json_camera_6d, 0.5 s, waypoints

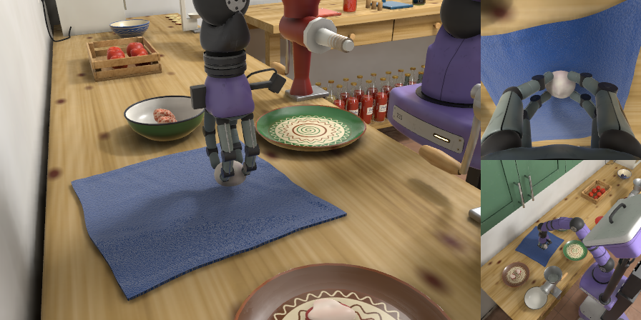R -14 7 697, 4 89 46, 35 41 -84, 21, tips 19 -18 146, 18 18 146, -18 22 146, -18 -25 147. Camera 1211, -4 -89 -46
{"arm": {"position": [-0.014, 0.007, 0.697], "rotation": [0.937, -0.194, 0.292, 0.348, 0.414, -0.841], "gripper": 0.021, "thumb": [0.019, -0.018, 0.146], "index": [0.018, 0.018, 0.146], "middle": [-0.018, 0.022, 0.146], "ring": [-0.018, -0.025, 0.147]}}

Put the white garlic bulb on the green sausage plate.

{"arm": {"position": [0.037, -0.073, 0.741], "rotation": [0.974, -0.136, 0.183, 0.225, 0.435, -0.872], "gripper": 0.003, "thumb": [0.019, -0.014, 0.144], "index": [0.018, 0.008, 0.142], "middle": [-0.018, 0.009, 0.143], "ring": [-0.018, -0.009, 0.143]}}
